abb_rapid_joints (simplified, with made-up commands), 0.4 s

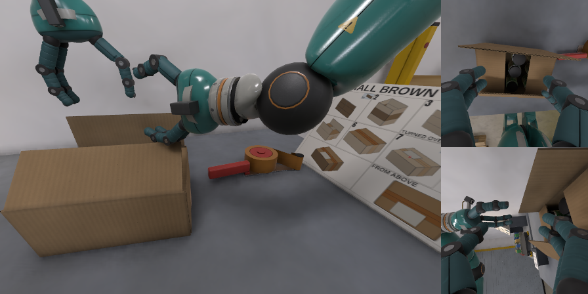R joints 110 33 -125 109 -47 -51 -24, 483 127 1022, 49 87 -10, -5 -9 -99, 84, tips 0 -52 146, 12 52 147, -12 48 147. L joints 86 62 -62 86 -85 93 -34, 524 242 1037, 5 -8 -100, 22 -97 9, 92, tips 0 56 146, 12 -53 147, -12 -54 147. Torso joints 486. Base. Head 0 26. Camera 200 0 1074, 90 0 -44, 0 -100 0
T_ROB_R: MoveAbsJ [110.2,32.8,-124.7,108.5,-47.2,-50.6,-24.1], v10, fine, tool0;
T_ROB_R: g_MoveTo 84.3;
T_ROB_R: Set_thumb [0.0,-51.7,145.5];
T_ROB_R: Set_index [11.5,51.7,146.5];
T_ROB_R: Set_middle [-11.5,47.8,147.2];
T_ROB_L: MoveAbsJ [86.4,62.3,-62.3,86.1,-84.7,93.0,-34.1], v10, fine, tool0;
T_ROB_L: g_MoveTo 92.2;
T_ROB_L: Set_thumb [0.0,55.8,146.0];
T_ROB_L: Set_index [11.5,-53.5,146.8];
T_ROB_L: Set_middle [-11.5,-53.6,146.7];
Set_torso [485.9];
Set_base [0.0,0.0,0.0];
Set_head [-0.1,25.9];

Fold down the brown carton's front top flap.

T_ROB_R: MoveAbsJ [108.4,32.0,-124.9,107.3,-48.2,-50.6,-23.8], v50, fine, tool0;
T_ROB_R: g_MoveTo 95.1;
T_ROB_R: Set_index [11.5,51.1,146.3];
T_ROB_R: Set_middle [-11.5,69.8,141.2];
T_ROB_L: MoveAbsJ [83.1,69.0,-56.2,85.1,-81.3,77.4,-25.5], v200, fine, tool0;
T_ROB_L: g_MoveTo 82.8;
T_ROB_L: Set_thumb [0.0,50.9,146.2];
T_ROB_L: Set_index [11.5,-47.5,146.8];
T_ROB_L: Set_middle [-11.5,-47.6,146.7];
Set_torso [484.9];
Set_base [0.0,-0.1,0.0];
